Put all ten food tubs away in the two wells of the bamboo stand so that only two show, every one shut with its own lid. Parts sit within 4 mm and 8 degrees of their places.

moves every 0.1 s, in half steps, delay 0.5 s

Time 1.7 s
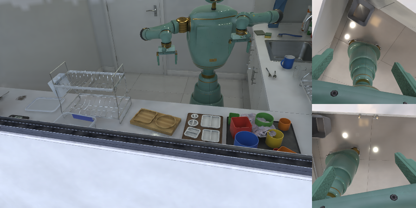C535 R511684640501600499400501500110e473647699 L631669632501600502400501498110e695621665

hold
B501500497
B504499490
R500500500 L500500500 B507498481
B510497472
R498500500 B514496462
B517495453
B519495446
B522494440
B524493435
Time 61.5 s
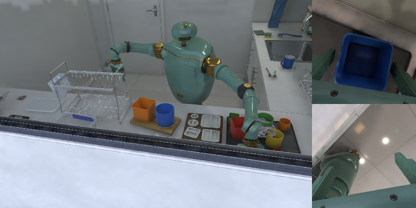C535 R418718661500600499430501571110e429681729 L599736440497590457400500507100e616684536

L502500500500500500495
L502500500
L500500502500500500495
L500498502
L500498500500500500495
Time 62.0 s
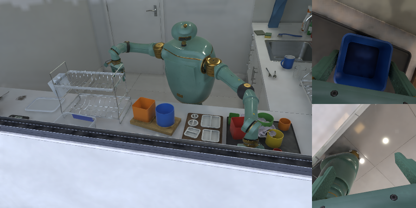C535 R418718661500600499430501571110e429681729 L599736440497590457400501507089e616684536

hold
hold
hold
L500490502
L500482506
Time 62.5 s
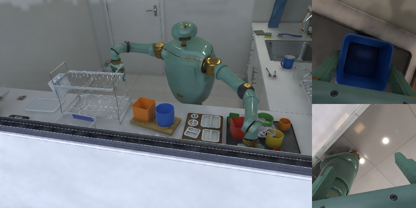C535 R418718660500600499430501571110e429681729 L599736440497590457400501507079e616684536

L500480522
L498482540
L500490556
L500496568
L500500572
L500502572
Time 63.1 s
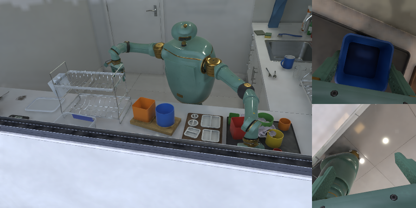C535 R418718660500600499430501571110e429681729 L599734441497590457400501508079e616683537

L498502572
L496502572
L496502572
L496502566
L498506542
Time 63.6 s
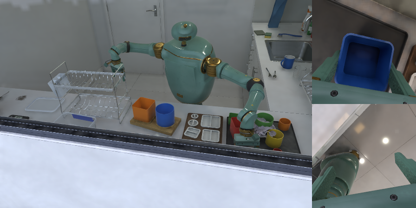C535 R418718661500600499430501571110e429681729 L599732458498590457400501507079e635680548

L500514514
L500516500
L502512498
L502506500
L500504502
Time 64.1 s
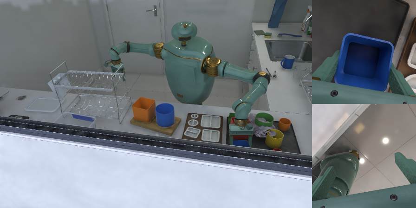C535 R418718661500600499430501571110e429681729 L597732475497590457400501507079e644677556

hold
hold
L502498500
hold
hold
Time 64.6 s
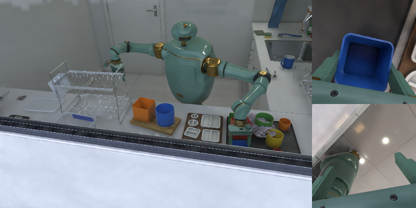C535 R418718661500600499430501571110e429681729 L597736476497590457400501507079e644677557

hold
L500500500500500500517
hold
hold
hold
L500498502
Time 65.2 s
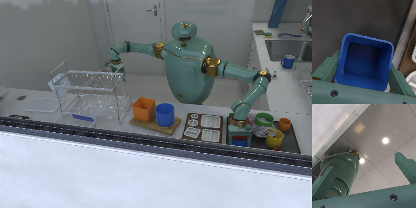C535 R418718661500600499430501571110e429681729 L597736476497590457400501507079e644677557

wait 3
L502486500
L502472498
L502458500
L502450502
L502450502
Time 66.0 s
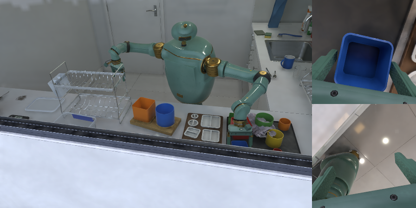C535 R418718661500600499430501571110e429681729 L597736476497590457400501507096e644677557

L500460502
L500474500
L500482500
hold
hold
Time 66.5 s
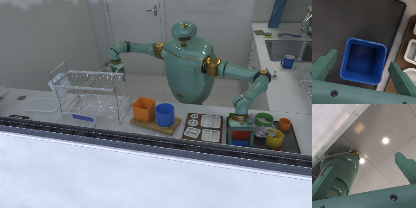C535 R418718661500600499430501571110e429681729 L598726476497590457400500507096e645676558

L500500500
hold
L500498502500498500495
L504496510502494500500
L508494522506486502500
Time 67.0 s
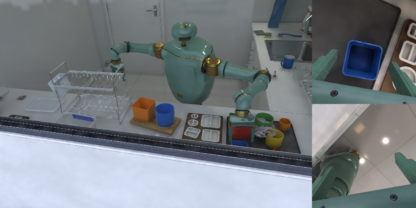C535 R418718661500600499430501571110e429681729 L598721476497590457400501507096e645676557

L514490536510476504500
L516488546512470504500
L516488548514468502495e508500508
L516488548516468504500e506502506
L516486548516468504495
L518486550516468504500
L518486548516466504495
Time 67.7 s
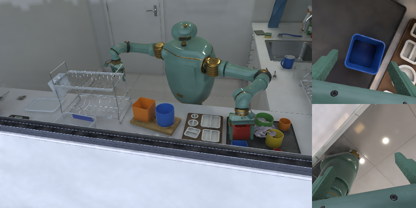C535 R418718660500600499430501571110e429681729 L599720481500592461400499496091e646675559

L516486550516466504500
L516486552516468504495
L518488552516468504500
L522494548512466504495
L524502544508464504500
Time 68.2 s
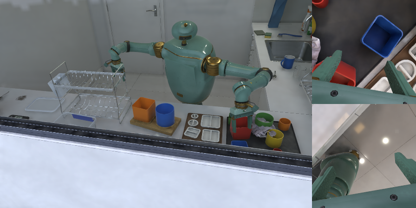C535 R418718661500600499430501571110e430681729 L604716494506596474406498467081e648674562

L524504544504464504495
L526506544502464504500e520488542
L524506544504464506497e520490544
L524508544504466506500e518488544
L526508544502466504500e516486546
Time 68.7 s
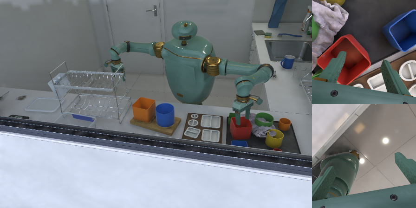C535 R418718660500600499430501571110e430681729 L609714509508599490423500436066e653669569

L528506544502464504500e516486548
L526506542504464506500e514486548
L522508542504464506500e510486546
L522508542502466504500e508488548
L524506540502466504500e508488548
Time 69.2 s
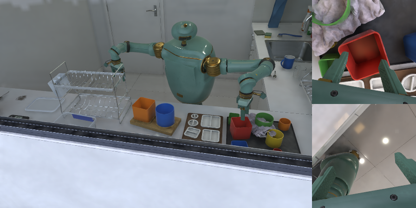C535 R418718661500600499430501571110e429681729 L616716522506600495449499414058e658666582

L524506538504466504500e508490546
L524506538504468504500
L520504532502474504500
L514500524500478504500
L510500516502486502500
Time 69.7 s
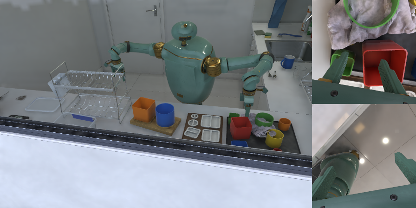C535 R418718660500600499430501571110e429681729 L622718532503600498478499403058e660663593

L508502512502492500500
L504502506500496500500
hold
hold
L500510498
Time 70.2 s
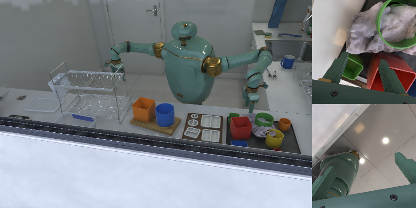C535 R418718661500600499430501571110e429681729 L627719542499600500505500400058e661660604

L500524498e504518494
L500538500e506528494
L500546502500498502500e506528496
L498542502e504522496
L498532500e502516496
